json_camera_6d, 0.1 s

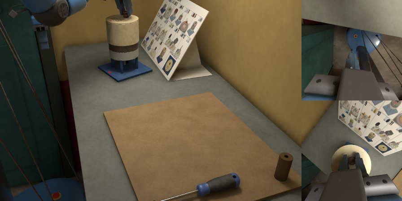R -96 -350 1190, 18 57 80, 92 20 -35, 22. L -403 -208 1160, 0 86 51, 28 49 -83, 0. Base. Camera 1406, -1 -86 -51
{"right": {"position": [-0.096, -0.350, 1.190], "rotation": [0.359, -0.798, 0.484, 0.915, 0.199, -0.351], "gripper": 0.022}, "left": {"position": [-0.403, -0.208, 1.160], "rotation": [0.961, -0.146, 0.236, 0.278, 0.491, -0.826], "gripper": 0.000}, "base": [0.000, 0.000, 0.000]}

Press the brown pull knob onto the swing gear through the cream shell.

{"right": {"position": [-0.096, -0.347, 1.192], "rotation": [0.359, -0.798, 0.484, 0.915, 0.199, -0.351], "gripper": 0.014}, "left": {"position": [-0.403, -0.208, 1.160], "rotation": [0.961, -0.146, 0.236, 0.278, 0.491, -0.826], "gripper": 0.000}, "base": [0.000, 0.000, 0.000]}
